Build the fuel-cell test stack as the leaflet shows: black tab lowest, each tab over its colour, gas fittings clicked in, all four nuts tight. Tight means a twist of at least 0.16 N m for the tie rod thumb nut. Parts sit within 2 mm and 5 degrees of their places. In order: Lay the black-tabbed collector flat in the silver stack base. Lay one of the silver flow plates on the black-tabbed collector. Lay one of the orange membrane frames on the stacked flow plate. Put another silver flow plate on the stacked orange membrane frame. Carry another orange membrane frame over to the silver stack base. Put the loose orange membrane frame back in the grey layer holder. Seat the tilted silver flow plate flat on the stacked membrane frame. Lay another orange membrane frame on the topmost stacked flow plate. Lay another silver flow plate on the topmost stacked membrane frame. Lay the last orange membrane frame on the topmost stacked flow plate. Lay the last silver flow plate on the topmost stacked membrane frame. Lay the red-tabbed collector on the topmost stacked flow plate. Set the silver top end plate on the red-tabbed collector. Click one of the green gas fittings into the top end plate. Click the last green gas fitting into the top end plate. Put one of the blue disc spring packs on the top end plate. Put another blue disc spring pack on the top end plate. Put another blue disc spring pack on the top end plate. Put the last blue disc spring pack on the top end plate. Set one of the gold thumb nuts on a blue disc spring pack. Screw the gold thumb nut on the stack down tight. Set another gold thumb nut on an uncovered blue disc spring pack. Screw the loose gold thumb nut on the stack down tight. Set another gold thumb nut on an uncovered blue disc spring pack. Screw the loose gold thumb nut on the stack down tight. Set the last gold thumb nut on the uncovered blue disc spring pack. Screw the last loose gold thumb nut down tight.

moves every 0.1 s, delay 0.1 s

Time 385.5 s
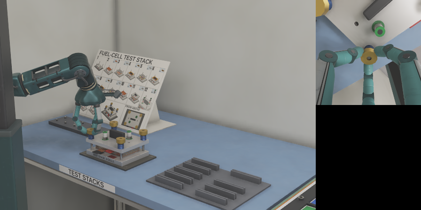C516 R444639657499600500458500409022t500482651i517510651m483510651e374594634

R500499499500541499500t500527484i465480473m534481474
R500499498500532500500i464480472
R499499500500521500500t500525484i466481473
Ri468482474m536480472
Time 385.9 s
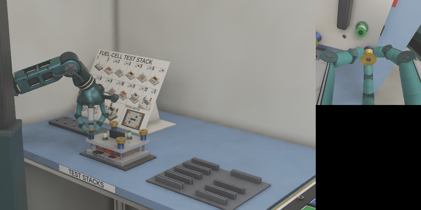C516 R445639656500600501418500443021t500483651i515509651m481511652e367594633

hold
R497500502500503500500
R497500502500503500500
hold
